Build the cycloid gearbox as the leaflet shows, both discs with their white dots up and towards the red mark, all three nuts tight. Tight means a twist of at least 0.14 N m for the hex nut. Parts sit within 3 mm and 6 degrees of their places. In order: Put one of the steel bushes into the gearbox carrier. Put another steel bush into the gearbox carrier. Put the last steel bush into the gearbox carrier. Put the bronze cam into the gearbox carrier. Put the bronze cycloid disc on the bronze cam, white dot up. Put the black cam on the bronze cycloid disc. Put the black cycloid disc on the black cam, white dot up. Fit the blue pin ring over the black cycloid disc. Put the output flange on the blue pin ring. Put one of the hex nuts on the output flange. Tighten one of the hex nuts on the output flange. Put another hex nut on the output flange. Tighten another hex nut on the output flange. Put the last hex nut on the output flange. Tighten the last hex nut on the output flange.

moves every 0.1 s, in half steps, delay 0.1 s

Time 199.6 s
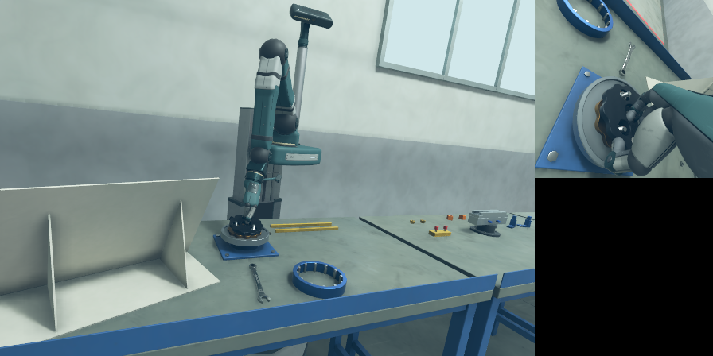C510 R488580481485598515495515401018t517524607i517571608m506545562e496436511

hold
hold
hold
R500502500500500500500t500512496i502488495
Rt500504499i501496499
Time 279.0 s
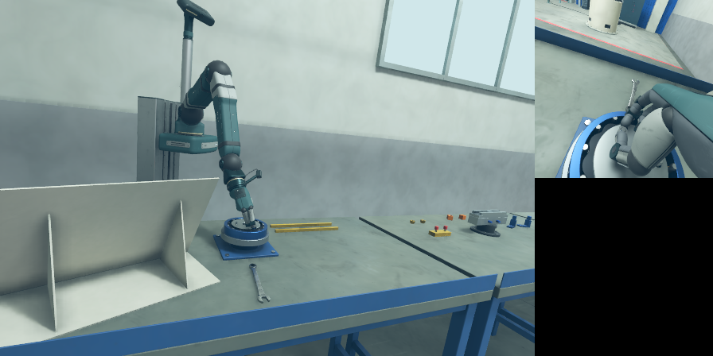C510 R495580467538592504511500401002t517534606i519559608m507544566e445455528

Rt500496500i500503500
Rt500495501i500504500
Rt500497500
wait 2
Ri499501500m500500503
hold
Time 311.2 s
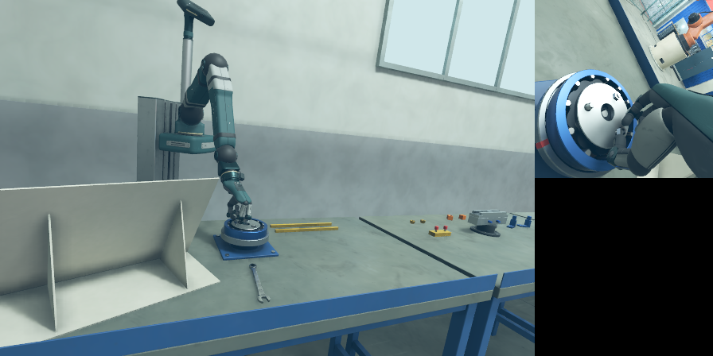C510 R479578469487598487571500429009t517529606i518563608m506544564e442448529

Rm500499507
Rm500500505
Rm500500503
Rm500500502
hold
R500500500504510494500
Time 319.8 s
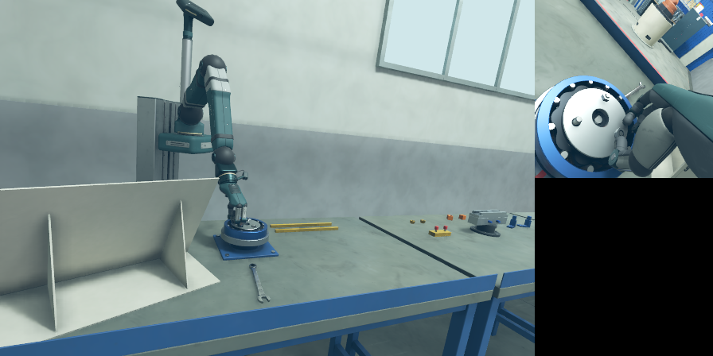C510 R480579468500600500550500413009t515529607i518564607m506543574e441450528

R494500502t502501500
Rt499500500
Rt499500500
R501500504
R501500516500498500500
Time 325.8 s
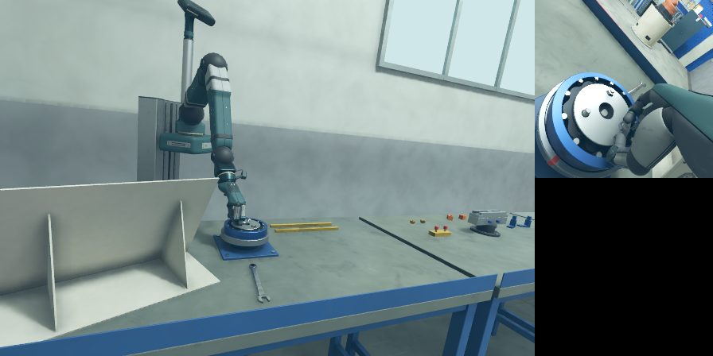C510 R477579470500600500550500413010t518530606i518567609m506543574e440448528

R527502479500498500500
R522500503500496500500
R523500505499496498500
R523500505500496500500t503503498
R507500521t504503498
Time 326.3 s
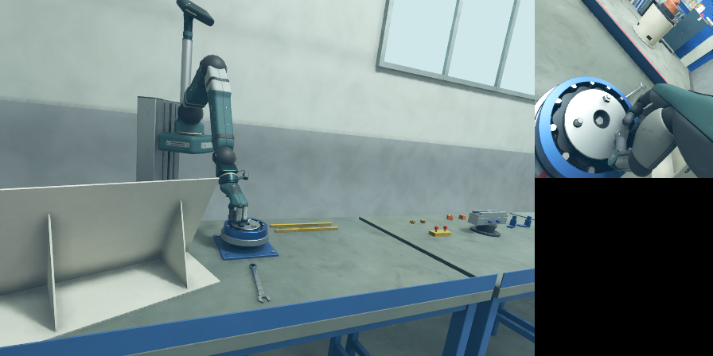C510 R481580468500600500551500414011t515528608i518564608m506543574e441450528

R486500534t503504497
R475500521499502498500t500501500
R478498497499504498500t499500500
R477502489500504500500t499499501
R472502486500504500500i499500500
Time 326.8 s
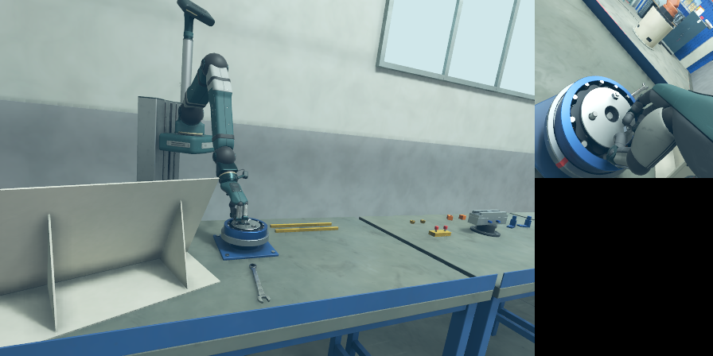C510 R480579472500600499551499414008t518531606i518564608m506543574e441448529

R483500468502506499500
R496500449
R511500469502500499500
R521500508500496500500
R513498525
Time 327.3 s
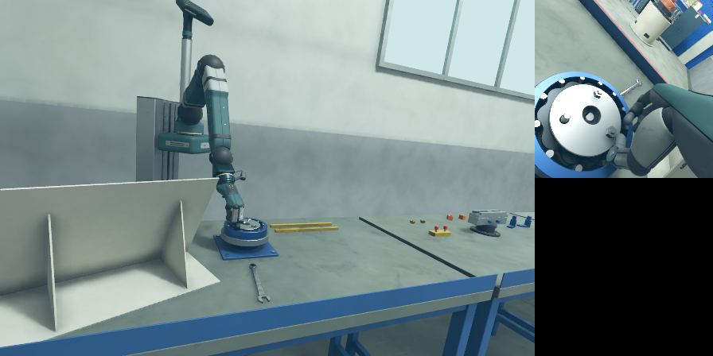C510 R478580465500600500549500413008t518530607i518564608m506543574e440451527

R503500527
R501500521500498500500t509498500
hold
R497500497t501500500
R494500496500502500500t499500500
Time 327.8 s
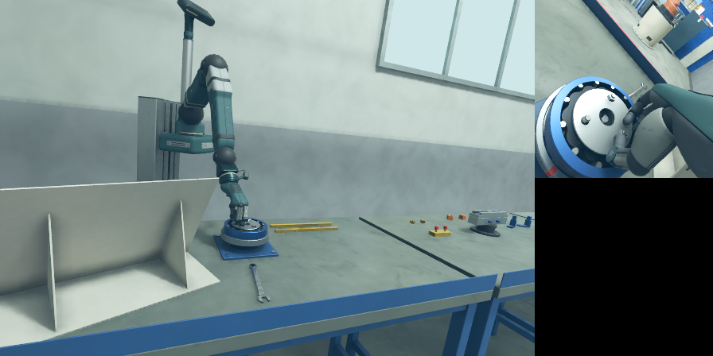C510 R480580470500600500551500414009t519530606i518564608m506543574e441449528

R496500501
R499500517500498500500
R501500527
R496500514
R489500497500502500500
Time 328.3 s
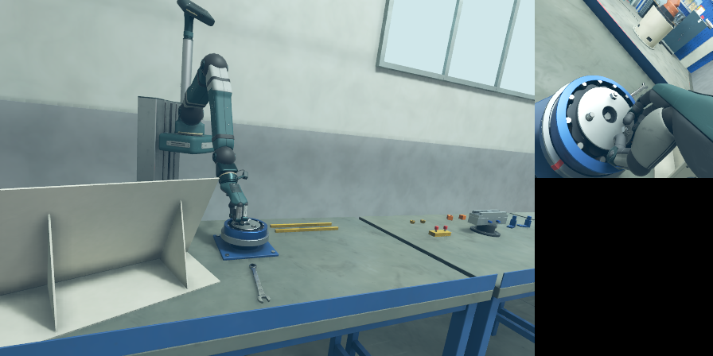C510 R480580472500600500551499414010t518530606i517567609m506543574e441448529

R478500490500504500500i500497499
R473500488502506499500i500497499
R484500472i500495498
R502502455
R516500473500500500500i499498499
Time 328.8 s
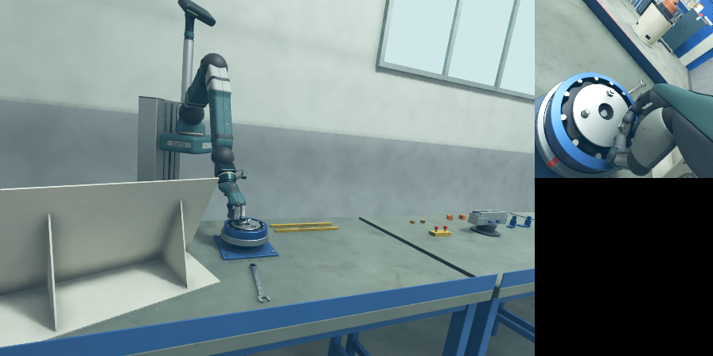C510 R478580469500600500549500413009t518529606i518565608m506543574e440449528

R523500505500496500500i499501500
R527498510i500501501
R526500508499496498500t505503499i500501501
R509500522t506504498
R487502536t504504497
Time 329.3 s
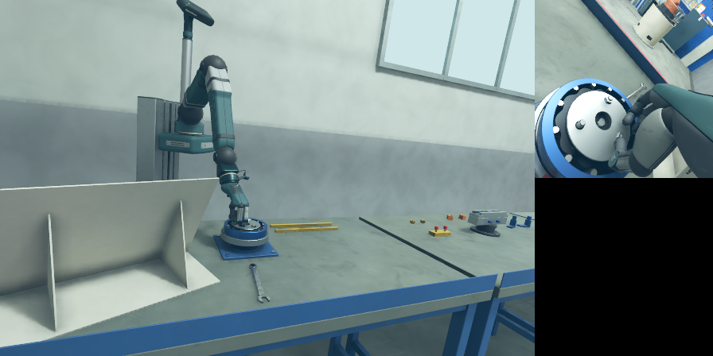C510 R482579468500600500551500414011t516527608i518564608m506543574e442450528

R473500521t501501499
R475498496500504500500t499499500
R477502489
R474500485500506500500
R482500466
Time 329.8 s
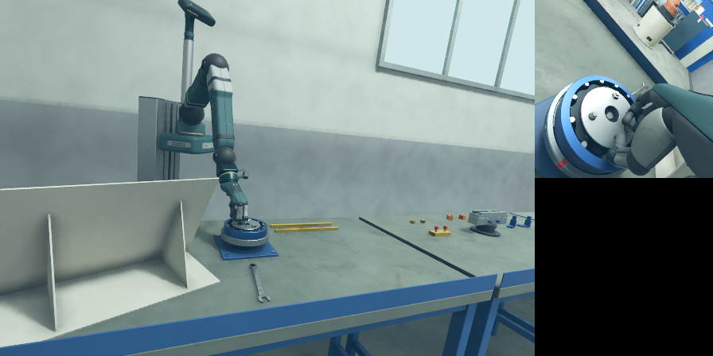C510 R480580472500600499551500414008t518530606i519563607m506543574e441448529

R495500447i497501500
R500496456
R501494477501502497500i496509504
R523498501499498498500t497503499i499502501
R534502514500496500500
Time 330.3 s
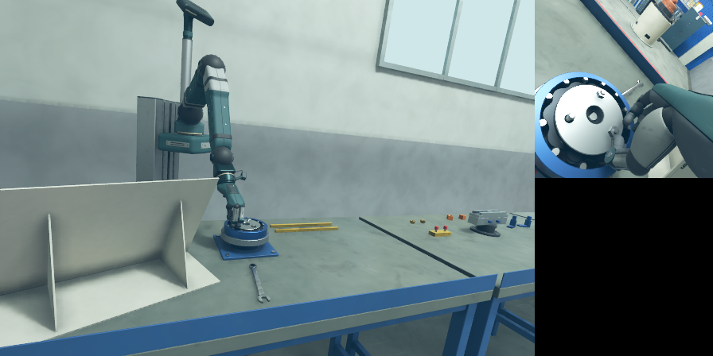C510 R478579466500600500550500413011t518528607i518564608m506543574e440450527

R516502530500496500500t503503498i500499499
R492500539t506504497
R480502521500502500500t502502499
R480498496500504500500t501500500
R477500489500506500500
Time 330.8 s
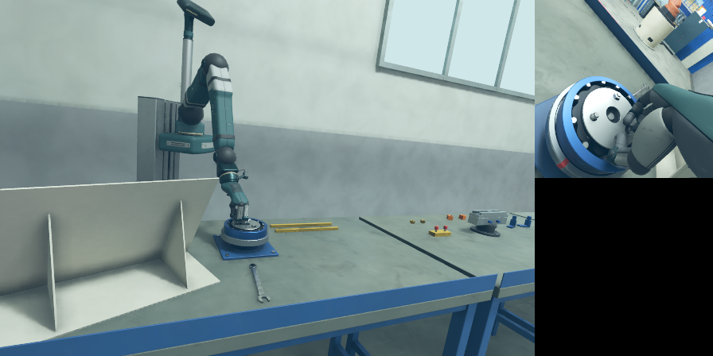C510 R480580473500600500552500415008t518531606i518564608m506543574e441448529

R472500484500506500500
R482500466i499500501
R496498449
R501496458i497504503
R501496477t500499501i497509504
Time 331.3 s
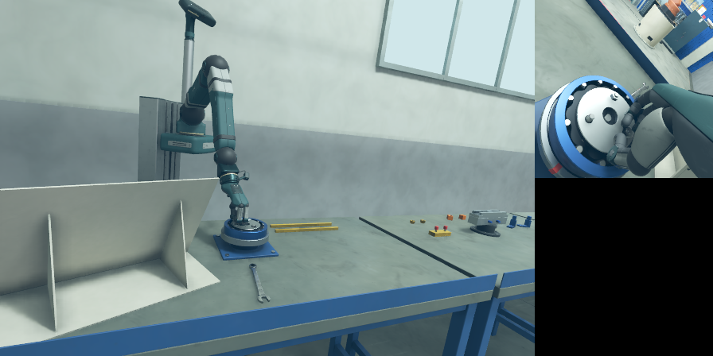C510 R481580470499600500552500414004t518530606i520557605m506543574e441450528

R523500499499498498500t497502499i499502500
R535500510500496500500
R515500512t502503498i500499499
R491500509t506504497
R485502505500502500500t504504497
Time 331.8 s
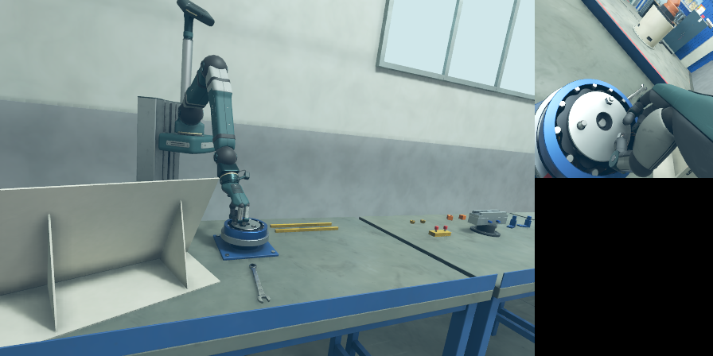C510 R481579469500600500551500414011t515528608i518565608m506543574e441450528

R491500503t502501499
Rt500499500
R497500497t499499501
R497500497499496503500t499499501
R500500500488476515500
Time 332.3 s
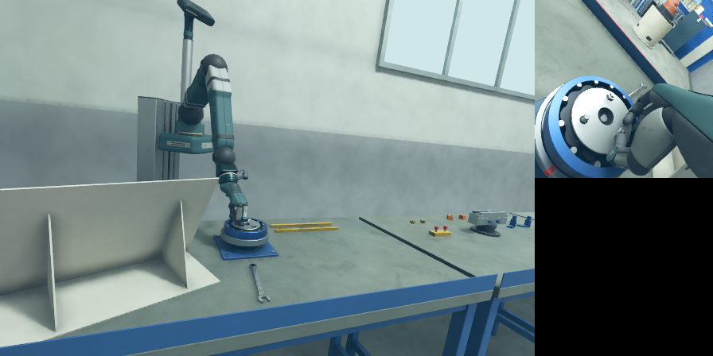C510 R480580469500600500551500414008t518530606i518564608m506543574e441449528

R503500501475452527500
R503502501470444531500
R503502503472450530500
R501500504483470518500
R501500502494490506500
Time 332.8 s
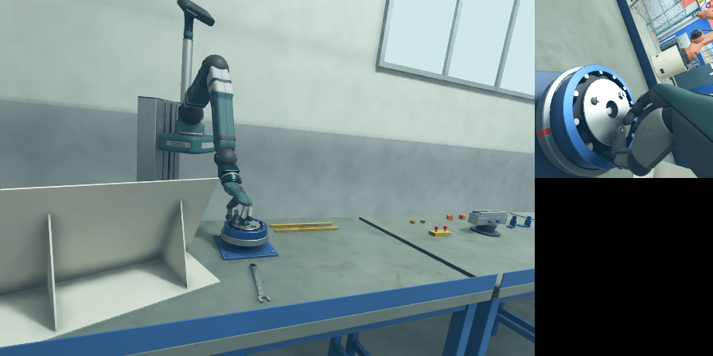C510 R479580468483596476580499440008t517530606i518564607m506543574e442450529

hold
Ri500500501
Rt500505500i500496501
R500502500
Ri500495500
Rt500498500i500497500
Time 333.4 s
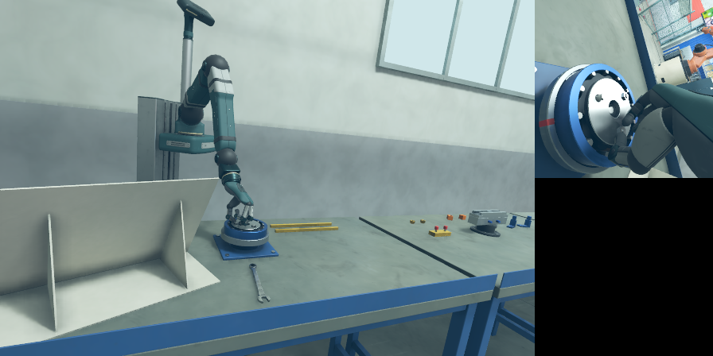C510 R479579468482594472582499443004t517533607i518561608m506543574e443450529

Rt501501498i501497498
Rm500500498
R499502498502502499500t500503499i500497499
R499500498507508496500m500500498
R497500499512516492500m500500498
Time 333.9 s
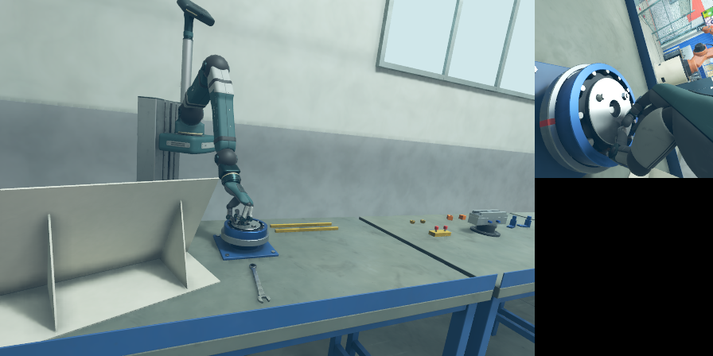C510 R479580468482595473582500443002t518533605i519558607m506543572e443450529

R497502499515524489500t501504499i501496499
R497502497516528484500t501505498i501495498m500501498
R497502497517532482500
R497502499517534482500t501506497i501494497
R497502499515534480500i501493496m500500499
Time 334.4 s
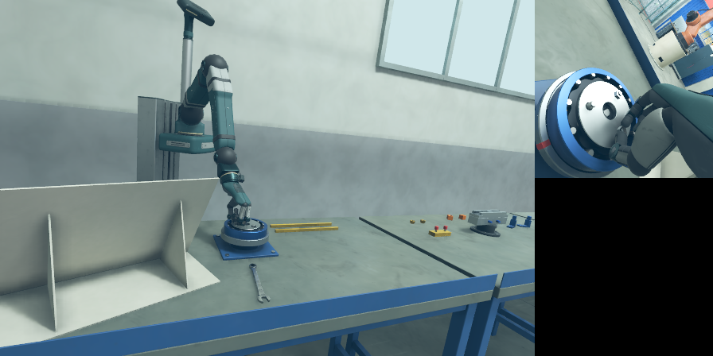C510 R479580469489599490567500426002t517534606i519559608m507544569e442450528

R497502499513532481500
R497502499511530482500t502508497i501492496m500500499
R497502499510526484500
Rt503509496i502491495m500500499
R500502500501504497500
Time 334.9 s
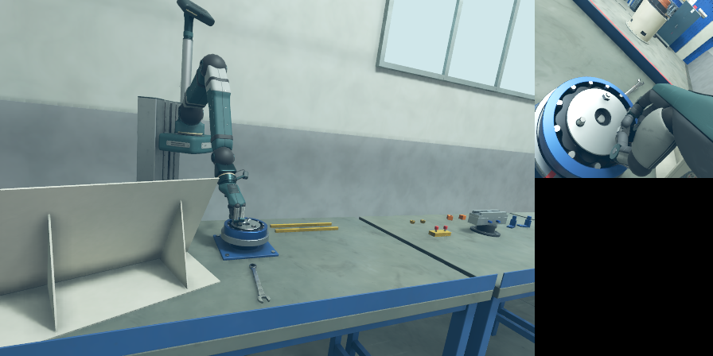C510 R480580469505600503543500410002t516534606i518559608m507544568e440450528

Rt503510495i502490495m500500498
hold
Rt502508496i501492496m500500499
Rt501503499i501497499m500500501
Rt500499500i500501500
Rt500496501i500503500
Rt500496500i499504500
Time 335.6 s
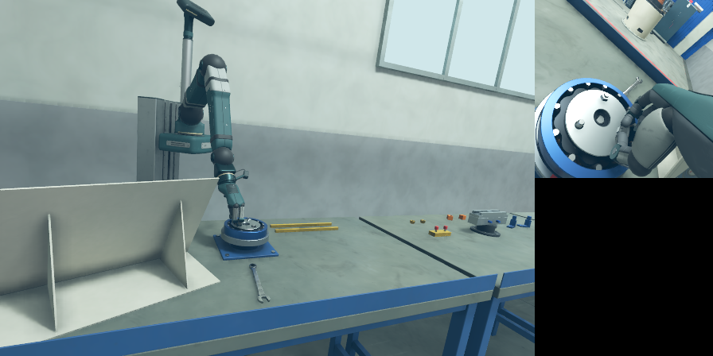C510 R479580469507600503541500409003t516533606i519559608m507544567e440450528

Rt500497500
Rt500499500i500503500
hold
Ri500501500m500500502
Rt501500500m500499504
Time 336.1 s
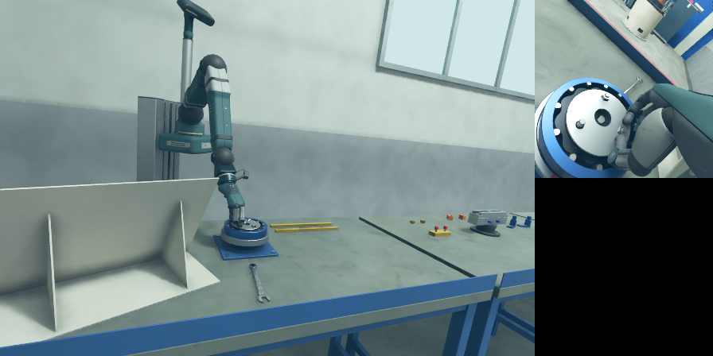C510 R480580469506600503541500409009t516529607i518564608m507544567e440450528

Rm500499505
Rm500500504
R500498500498498501500
R500500500496490508500m500500502
R500500500494480513500
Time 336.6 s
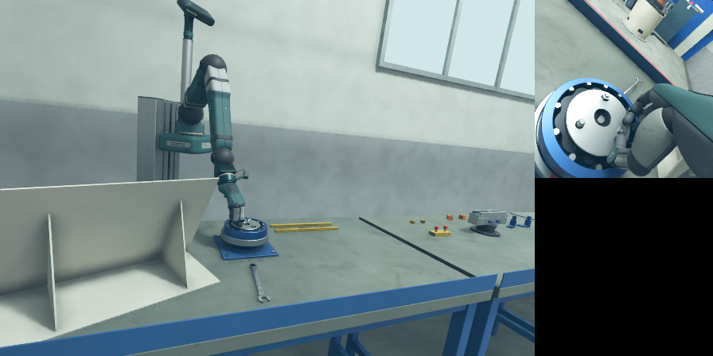C510 R480580469506600502543500410009t517529607i518564608m507544573e440450528

R502500499495486510500
hold
hold
R499500503500500500500
hold
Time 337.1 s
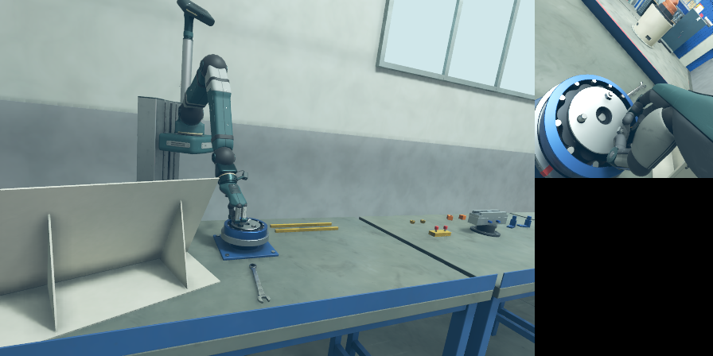C510 R479580469500600500550500414009t517529607i518564608m507543574e441450528

R500500500
R502500499494488506500
R503500501482464521500
R503500503474448530500
R503500503471444533500i499500500
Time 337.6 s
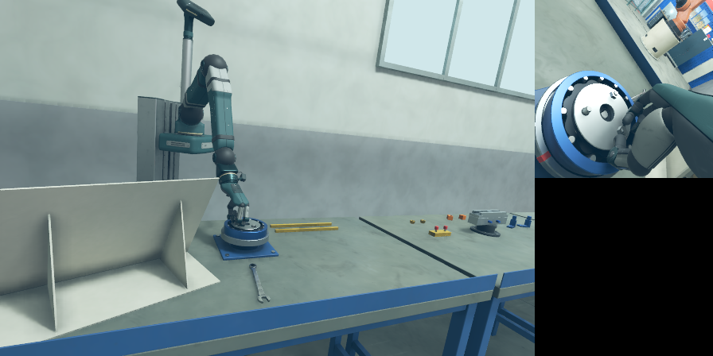C510 R479580469491599490565498424009t517529607i518564608m507543574e441450528

R503500503477456525500
R501502502487478513500
hold
hold
Rt500505500i500496501
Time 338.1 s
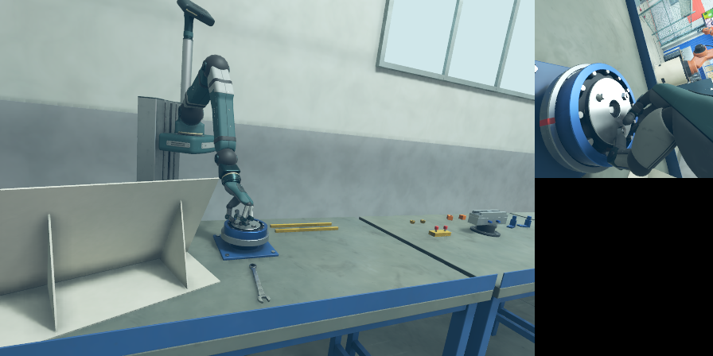C510 R479579468481594472583500444009t517529607i518564607m507543574e443450529

Rt501505500
Ri501495500
Rt500498500
Rt501501498i501497498m500500499
Rm500500498
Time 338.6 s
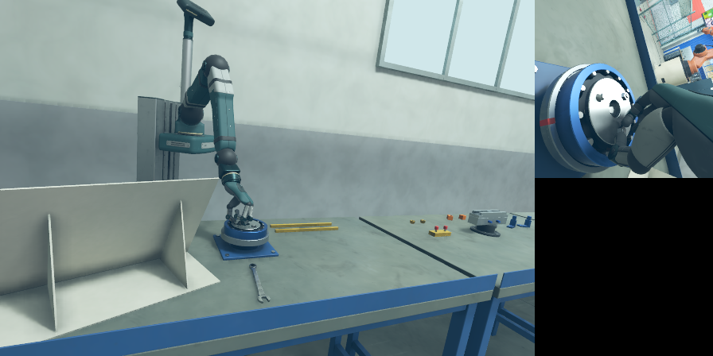C510 R479579468481594472583500444003t517532607i519559607m507543574e443450529

Rt500504498i500497499m500500497
Rt500504499m500500497
Rt500504499i500496499m500500497
Rt501505498i501495498
Ri501494498m500501498
Rt500506498
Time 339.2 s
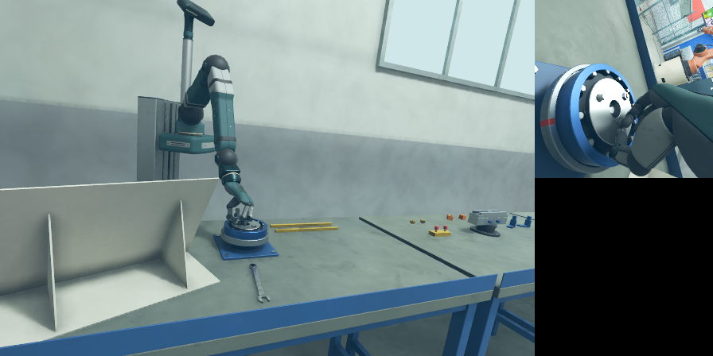C510 R479580469481594472583500444002t518534606i519558607m507544569e443450529

R499502498502502499500i501493497
R497502499507508496500t501508497i502492497m500500499
R497502499512518492500i502491496
R497502499516526486500
R497504499518530484500t501510495i501491495m500500499
R497504497517534482500
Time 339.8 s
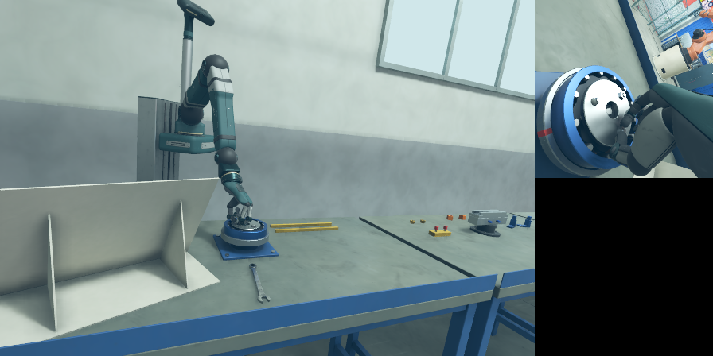C510 R480579469485597482575500434002t517534606i520558607m507544568e442449529

R495504497518536479500t502511494i501489494m500500498
R495504497516538480500
R495504497514536479500t504512494
R493504498512534479500
R493504498511528482500t506514492i503487493m500500499
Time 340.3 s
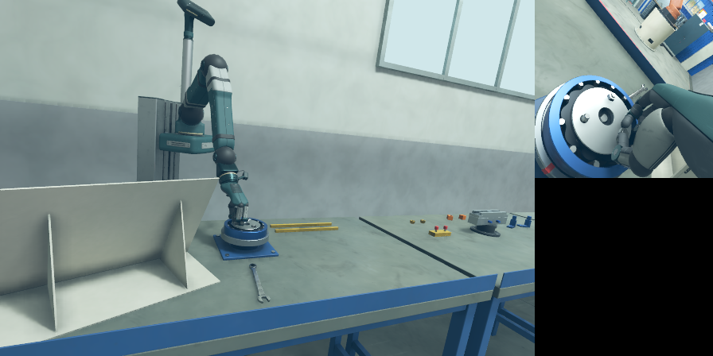C510 R480580469500600499551499414002t514534607i518558607m507544566e441449528

R493504498507518489500
hold
Rt506516491i503486492m500501499
hold
R497500499500500500500
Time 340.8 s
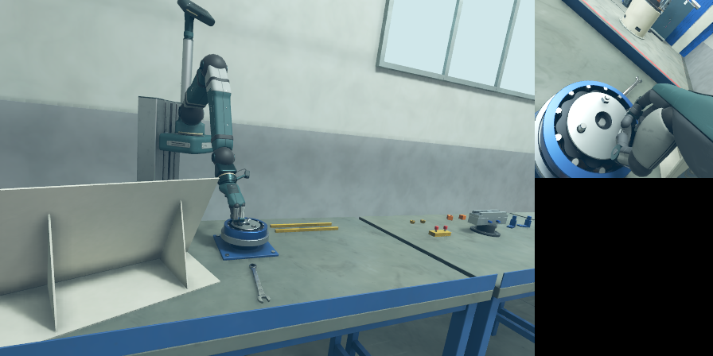C510 R480580469508600504539500408003t515533607i519558607m507545564e441450528

Rt506517490i503485491m500500499
R497500499
hold
R500500500500500500500
hold
hold
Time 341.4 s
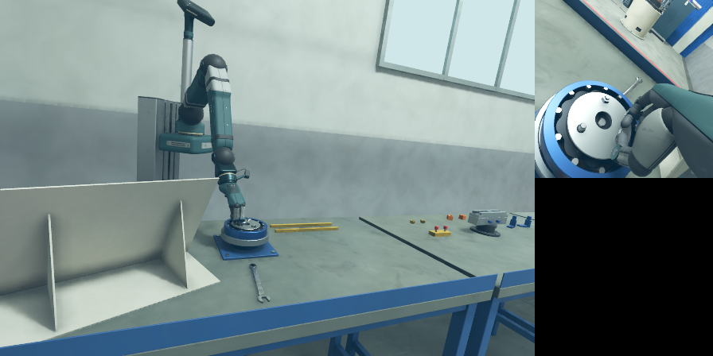C510 R480580469508600504540500408003t515533607i519558608m507545563e441449528

hold
R497500499
Rt503509496i501492496
R493502498499504498500t499500500i500499500
R493504498t500498500i500502500
R493504498t500495501i500504500
Rt500495501i500504500
hold
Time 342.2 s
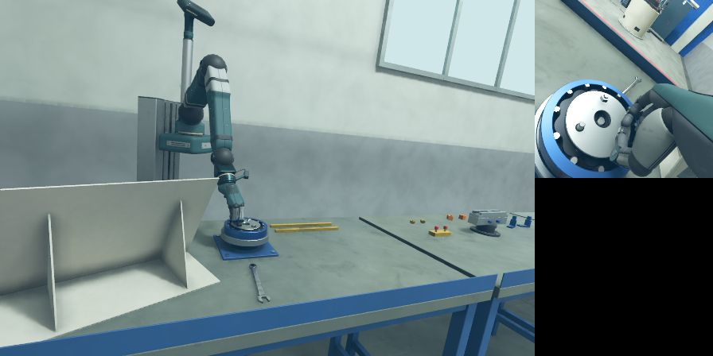C510 R480580469509600503538500408005t515532607i519559608m507545563e440450528

R501500502497492505500t500498500
R503500501494478515500
R502502499493476517500
hold
hold
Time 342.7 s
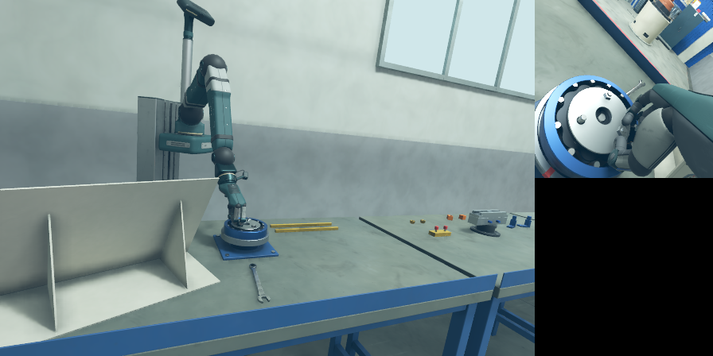C510 R479580469501600500549500413010t515528607i519563608m507545563e441450528

R501500502500500500500
hold
R493492498t501497500i499504500m500499505
R482478496500504500500m500498507
R454478490500510500500t501499500m500499507
R417494483500516500500t501501500m499500506
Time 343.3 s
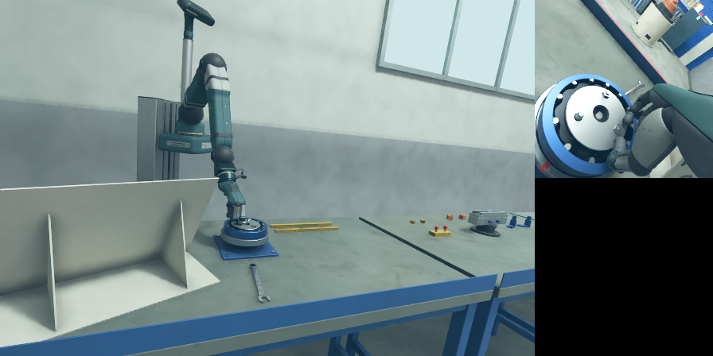C510 R478578469500600500549500413013t516526607i518566608m507544568e439448528

R389510476500522500500
R380520475500524500500
R378524475500524500500m500500501
R377522473500524500500
R377522473500526500500
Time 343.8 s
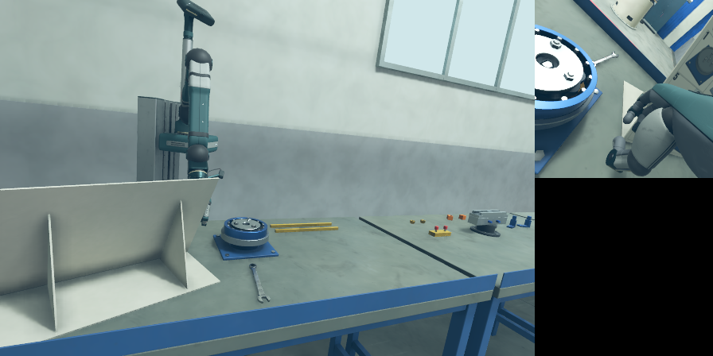C510 R450580463500600500531500405013t517527607i518567608m506543574e426447523

R375526474500526500500
R375526474501524502500
R382522476499524503500
R399518481498520501500
R425514485500514500500
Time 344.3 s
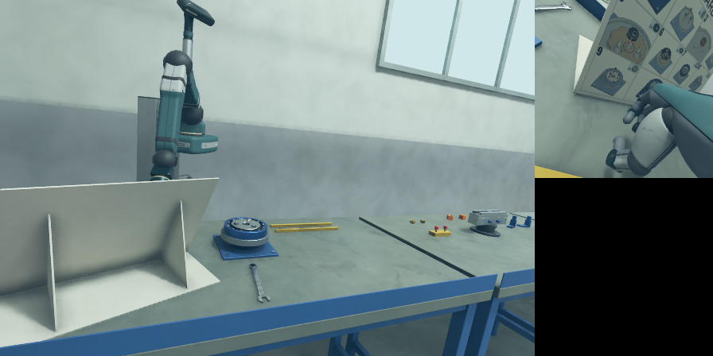C510 R418587456500600500508500400013t517527607i518567608m506543574e409452517

R453508490500508500500
hold
R494500500
R498500501500500500500
hold
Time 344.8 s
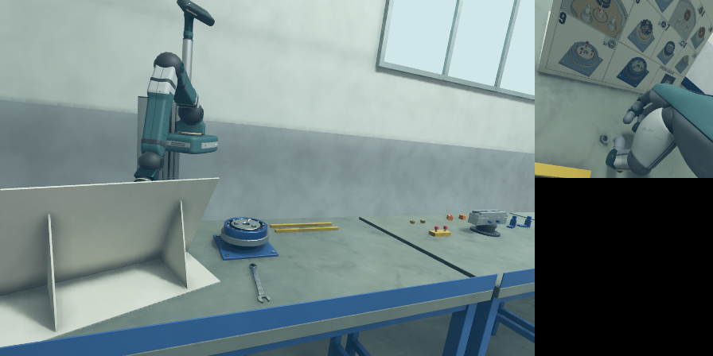C510 R408589454500600500500500400013t517527607i518567608m506543574e404454515

R500508500499502498500
R503520501499506496500
R503534503499510492500
R505542503499514490500
R503542503499510492500
